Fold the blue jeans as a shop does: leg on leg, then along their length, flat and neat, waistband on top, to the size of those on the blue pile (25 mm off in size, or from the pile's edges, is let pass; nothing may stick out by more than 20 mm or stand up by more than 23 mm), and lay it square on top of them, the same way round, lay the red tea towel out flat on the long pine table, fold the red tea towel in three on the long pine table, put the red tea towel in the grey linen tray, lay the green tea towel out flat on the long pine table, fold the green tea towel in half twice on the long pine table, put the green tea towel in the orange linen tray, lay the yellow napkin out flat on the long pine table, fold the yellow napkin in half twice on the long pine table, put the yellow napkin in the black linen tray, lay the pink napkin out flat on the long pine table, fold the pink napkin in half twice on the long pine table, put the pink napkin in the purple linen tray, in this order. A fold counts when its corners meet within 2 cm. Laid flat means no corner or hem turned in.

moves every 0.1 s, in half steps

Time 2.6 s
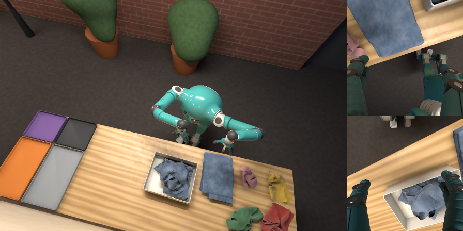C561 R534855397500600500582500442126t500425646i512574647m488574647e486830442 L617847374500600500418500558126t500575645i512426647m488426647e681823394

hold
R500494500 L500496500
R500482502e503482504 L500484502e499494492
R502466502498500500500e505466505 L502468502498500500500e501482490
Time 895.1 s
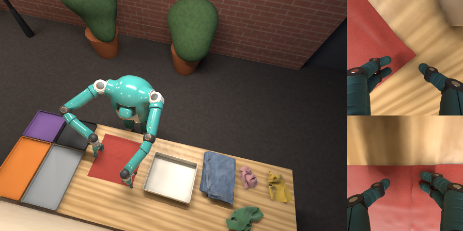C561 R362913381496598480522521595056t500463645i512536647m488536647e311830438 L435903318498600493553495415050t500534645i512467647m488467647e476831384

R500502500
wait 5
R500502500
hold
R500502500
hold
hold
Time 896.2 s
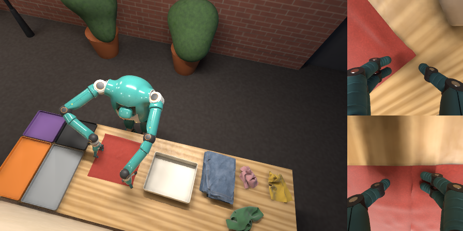C561 R362913381495598480522521595055t500463645i512536647m488536647e311830438 L435903318498600493553495415050t500534645i512467647m488467647e476831384

R500502498500502500500
R501502494
R500500490
R499500488
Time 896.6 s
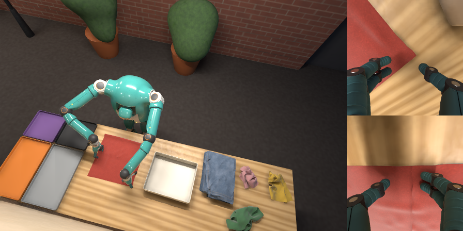C561 R362913379495598480523520595056t500463645i512536646m488536647e311830437 L435903318498600493553495415050t500534645i512467647m488467647e476831384

R498500490
R498500490
R500500490
R500500490
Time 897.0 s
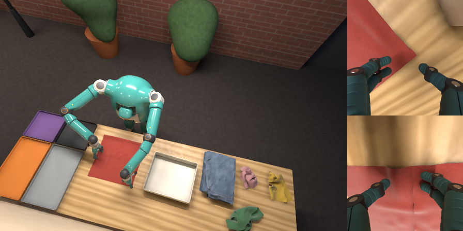C561 R361913377495598480523520595056t500463645i512536647m488536647e312830436 L435903318498600493553495415050t500534645i512467647m488467647e476831384

R500500492
Ri500499500
hold
hold
R500486500t500502500i500498500m500498500
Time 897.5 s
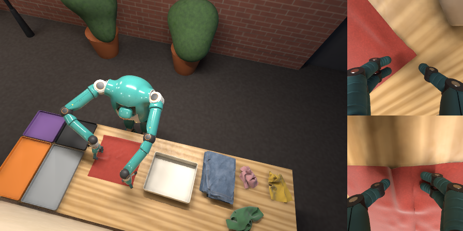C561 R361913377495598480523521595056t500463645i512536647m488536647e313830436 L435903318498600493553495415050t500534645i512467647m488467647e476831384

R500470498t500508499i500494499m500494499
R499462494500502500500t500503500i500498500m500498500
R497464488502508500500t500509498i500493499m500493499
R495472479503518497500t500498500i500501500m500501500
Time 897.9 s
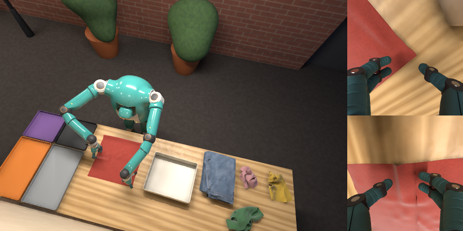C561 R361906375495598480525520595046t500469645i512532646m488532646e312827436 L435903318498600493553495415050t500534645i512467647m488467647e476831384

R494482468503528495500
R490490457502532493500t500495501i500503501
R488490449502534493500
R484492444504534493500
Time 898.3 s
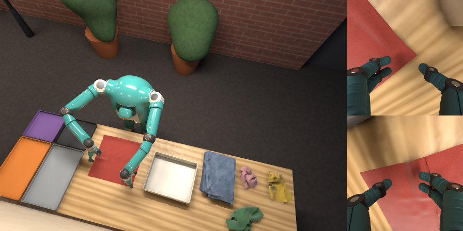C561 R359903367495599484547516587050t500466645i512533647m488533646e316827432 L435903318498600493553495415050t500534645i512467647m488467647e476831384

R486494442505532495500
R485494440503532495500
R485494438503532495500
R483500438503534495500
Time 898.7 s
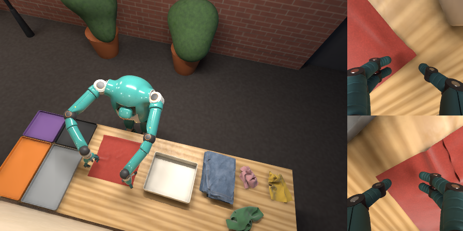C561 R356902354496599489567511573050t500466645i512533647m488533646e324829426 L435903318498600493553495415050t500534645i512467647m488467647e476831384

R485502438503532495500
R486506444503528495500
R489512453503524497500
R490514467502518500500
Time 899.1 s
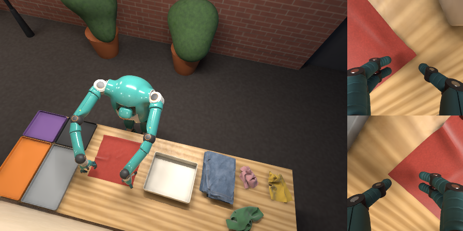C561 R353903342498600493582506557050t500466645i512533647m488533646e338832418 L435903318498600493553495415050t500534645i512467647m488467647e476831384

R492508477500512500500
hold
R499502496500502500500
hold
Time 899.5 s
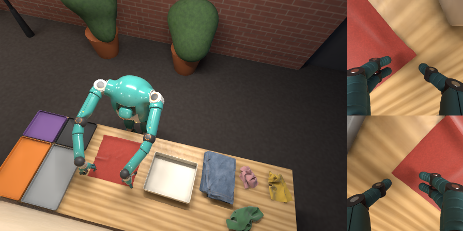C561 R352904339498600493585505553050t500466645i512533647m488533646e344833416 L435903318498600493553495415050t500534645i512467647m488467647e476831384

hold
R498502500 L500504500
R499524504502500500500e485512496 L499524504504500499500e506514490
R499548506504500499500e462530489 L499548504e524532473
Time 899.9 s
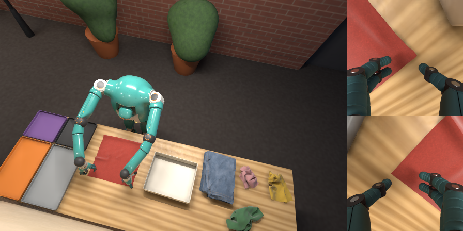C561 R352906339498600494585505553050t500466645i512533647m488533646e343834416 L435905319498600494553496415050t500534645i512467647m488467647e476832383

R501554504e445542485 L500554502e546540460
R499522494498500500500e442528489 L499522494e550524461
R498486492494500501500e460506495 L498486492496500501500e536506477
R499478496 L499478496496500501500
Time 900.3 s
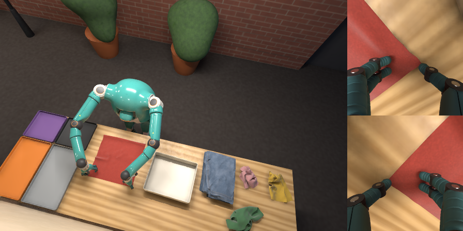C561 R352913339498600494585505553050t500466645i512533647m488533646e332840413 L435912318499600494553496415050t500534645i512467647m488467647e484839376

R500486498 L500486498
hold
hold
hold
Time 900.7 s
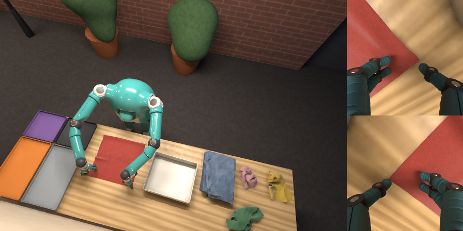C561 R352911339498600493585505552050t500466645i512533647m488533646e332839414 L435910318499600493553495415050t500534645i512467647m488467647e485838377

R501508498501500498500 L502510501502502501500
R501518496503500495500 L502518501503502503500
R501522494502500493500 L502524501505500505500
R499520494502500493500 L502522501505500505500
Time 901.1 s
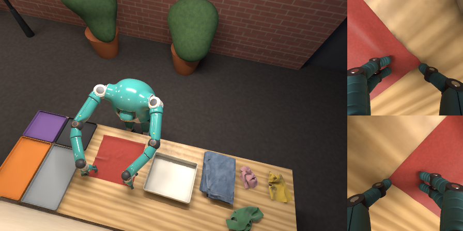C561 R352914338501600495585502552050t500466645i512533647m488533646e335841413 L435913318497600496552498415050t500534645i512467647m488467647e485840377

hold
L500504500
hold
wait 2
R498506500 L500504500
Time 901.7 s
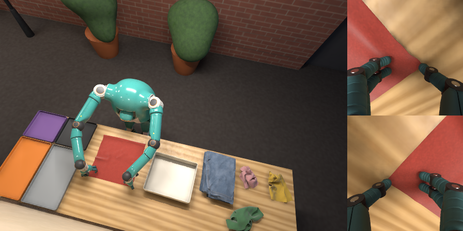C561 R352915338503600496585500553050t500466645i512533647m488533646e336842412 L435915319495600497552500415050t500534645i512467647m488467647e484841377

L498506500
L500508500
hold
R500508500
hold
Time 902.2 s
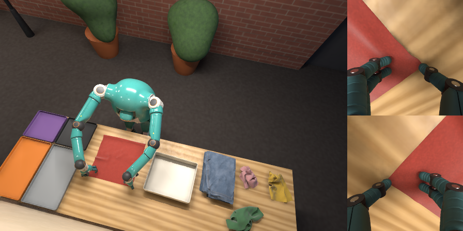C561 R352915338503600496585500553050t500466645i512533646m488533646e336842412 L435915319495600497552500415050t500534645i512467646m488467647e484841377

hold
R498506500t500504500i500496500m500497500 Lt500496500i500504500m500504500
R500506502t500505500m500496500 L499506502t500495500m500505500
R503506503i500496500 L497506505m500505500
R505506505t500505500i500496500m500496500 L497506505t500495500i500504501m500505500
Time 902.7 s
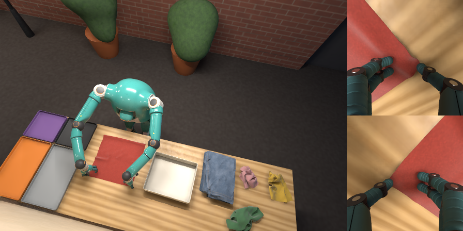C561 R353915338503600496585500553043t500469645i512529646m488530646e336842412 L435915320495600497552500415042t500530645i512471646m488471647e484841377

R505506505t500505500i500496500m500496500 L497506505t500495500i500504501m500505500
R505506505t500505500i500496501m500496500 L495506505t500495500i500503501m500505500
R507506504t500505500i500497501m500496500 L495506505t500495500i500504501m500505500
R507506504t500505500i500497501m500496500 L496506507t500495500i500503501m500505500
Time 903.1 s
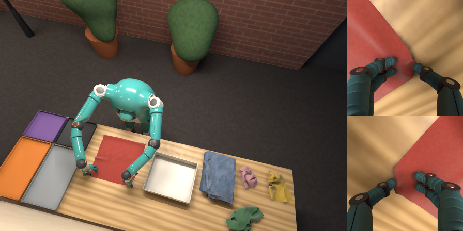C561 R354915339502600495585500553032t500475645i512523646m488525646e335842413 L434915321495600497552500415030t500524645i512477646m488477646e485841377

R505506505t500505500i500497500m500496500 L496506507t500495500i500503501m500505500
R508506506t500505500i500496500m500496500 L497506505t500495500i500503501m500505500
R508506506t500504500m500496500 L498506507t500495500i500503501m500505500
R508506506t500504500i500497501m500496500 L496506507t500495500i500502501m500505500
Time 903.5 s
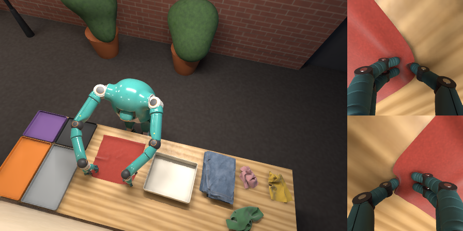C561 R356915340502600495585501553023t500480645i512519646m488521646e334842413 L433915322495600497552500415018t500518645i512484645m488483646e486841377

R507506504t500504500i500497501m500496500 L496506507t500495500i500502501m500505500
R507506504t500504500i500497501m500496500 L496506507t500495500i500502501m500504500
R508506506t500504501i500497501m500496501 L498506507t500495500i500502501m500504500
Rt500504501i500497501m500496501 Lt500495500i500502501m500504500
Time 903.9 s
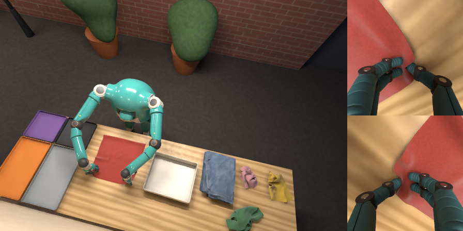C561 R357915341502600495585501553014t500484645i512513646m488516647e333842414 L432915324495600497552500415007t500512645i512489645m488488646e486841377

Rt500504500i500497501m500496500 L499508502t500496500i500502501m500504500
Rt500505500i500496501m500494500 Lt500495500i500502501m500504500
Rt500505500i500495500m500494500 Lt500496500i500502501m500504500
Rt500505500i500495500m500495500 Lt500495500i500502501m500504500
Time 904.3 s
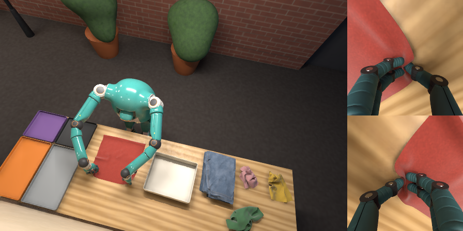C561 R357915341503600495585500553003t500489646i512509646m488510647e333842414 L432915324495600497552500415000t500508646i512491646m488493646e486841377

Rt500505500i500495500m500494500 L502508500t500495500i500503501m500505500
Rt500505500i500495500m500494499 L502508500t500499500i500498501m500505500
Rt500501500i500495500m500493499 L502508500m500506499
Rt500500499i500494500m500493499 Lt500496499i500501500m500503499
R498508500i500499499m500492499 Lt500487494i500508497m500509495
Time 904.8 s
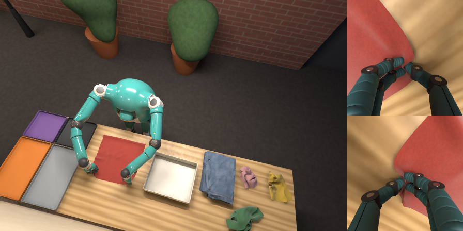C561 R358915341503600495585500553000t500489646i512505647m488507648e333842414 L432915324495600497552500415000t500508647i512491646m488494648e486841377

R498506499t500508497i500495498m500494497 L502506500t500478488i500515494m500516492
Rt500518492i500489494m500488493 Lt500472482i500520490m500522488
Rt500526486i500481490m500481489 L500506500t500473483
Rt500528484i500479489m500478488 Li500517491
R498504500 Lm500521489
L502506500
hold
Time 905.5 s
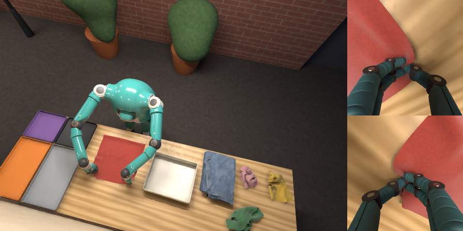C561 R358915341503600495585500553000t500492645i512505647m488507648e333842413 L432915324495600497552500415000t500506645i512494645m488494647e487841377

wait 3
R499498502 L502500501
R497492505 L503490503
R498478507500500500500 L503478505
R500468508 L504468507
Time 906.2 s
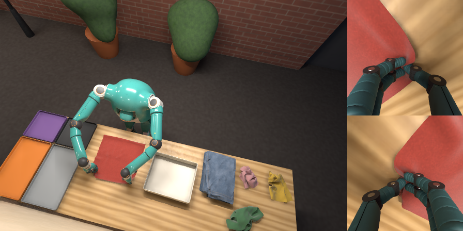C561 R357913342503600495585500553000t500493645i512505647m488506647e331841414 L432913325495600497552500415000t500505645i512494645m488494647e488839377

R500466510 L502462510
R500468510 L502464510501498498500
R502476508 L501474506
R501486506 L501486504
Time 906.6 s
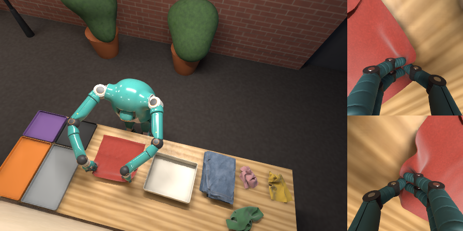C561 R358906344503600495585500553000t500493645i512505647m488506647e328837415 L433905326496600497553500415000t500505645i512494645m488494647e490835376

R501494504 L500494502
hold
hold
hold
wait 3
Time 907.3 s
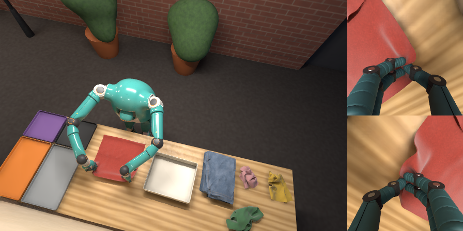C561 R358905344503600495585500553000t500493645i512505647m488506647e328836416 L433905327496600497553500415000t500505645i512494645m488494647e491834376

R498504500
hold
R500502500
hold
hold
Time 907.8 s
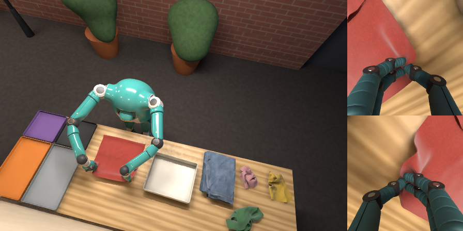C561 R358905344503600496585500553000t500493645i512505647m488506647e328836416 L433905327496600497553500415000t500505645i512494645m488494647e491835376

hold
R500496502500498498500 L502498501500502502500
R501492504499494494500 L503492505501506506500
R501486506498490492500 L504486509502510508500
R502484510498488490500 L505482511500512510500
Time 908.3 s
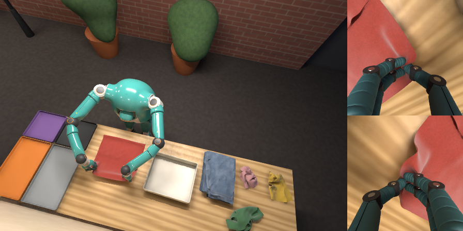C561 R358904345506600495583498556000t500493645i512505647m488506647e326836417 L433903328493600498549502413000t500505645i512494645m488494647e494834377

R503480512497484486500 L506478515501516514500
R502476516496482483500 L505478521504520517500
R502476518493480481500 L505478521504520517500
R500478518494480483500 L505478519504520517500
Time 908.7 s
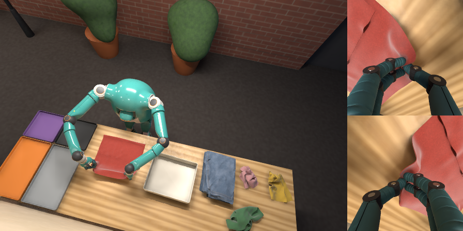C561 R359899348519598493574491567000t500493645i512505647m488506647e319836421 L434898332481598502536509407000t500505645i512494645m488494647e502833378

R500478518496480483500 L507478519504520517500
R503480520496480483500 L507480521504520517500
R503484522492482483500 L507478521501518520500
R503482520490482484500 L507480521497518521500
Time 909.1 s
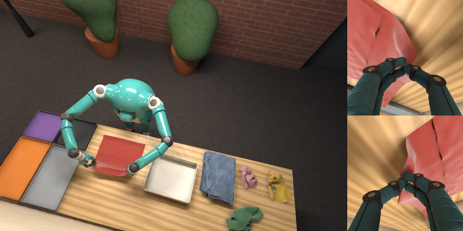C561 R360894353532595492562486577000t500493645i512505647m488506647e313836427 L435893336468595507521514403000t500505645i512494645m488494647e510834380

R503482522488482484500 L508480523496518519500
R506484523487482482500 L508484525496516519500
R506486525487484482500 L508486525495516520500
R506486525488484484500 L508488525496518519500
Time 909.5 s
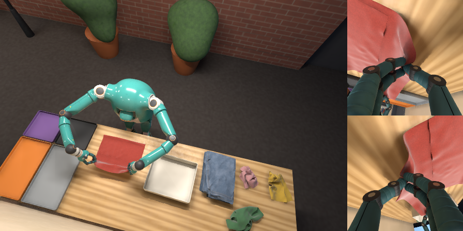C561 R361891358544589488549487586000t500494645i512505647m488506647e307838434 L436889341456589508507512401000t500505645i512494645m488494647e520835384

R506484523486482485500 L508488523496518519500
R504486524488482484500 L507488521497516521500
R503490522490486486500 L505490521496516519500
R505492519491488488500 L505492519497514515500
